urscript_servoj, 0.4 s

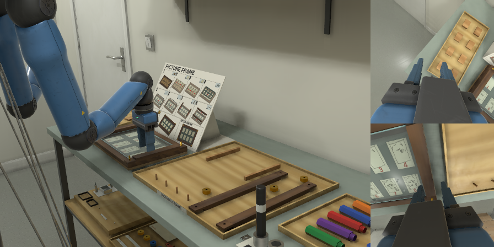R joints -27 10 100 0 -110 28, 445 -30 924, 0 0 -100, -1 -100 0, 44. L joints 55 6 118 14 -92 -20, 393 576 1034, 49 29 -82, 51 -86 0, 46. Torso joints 761. Base. Camera -209 -1311 1470, 51 80 -31, 83 -55 -5
servoj([-0.4692, 0.1692, 1.7493, -0.0015, -1.9165, 0.4836]) # right
rq_move(135) # right
servoj([0.9667, 0.1087, 2.0633, 0.2398, -1.6101, -0.3564]) # left
rq_move(130) # left
set_torso([0.761])
set_base([0.000, 0.000, 0.0000])

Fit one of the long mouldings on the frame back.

servoj([-0.2819, 0.1210, 1.8321, -0.0005, -1.9531, 0.2932]) # right
servoj([0.9670, 0.1091, 2.0621, 0.2398, -1.6097, -0.3568]) # left
set_base([0.000, 0.000, 0.0002])
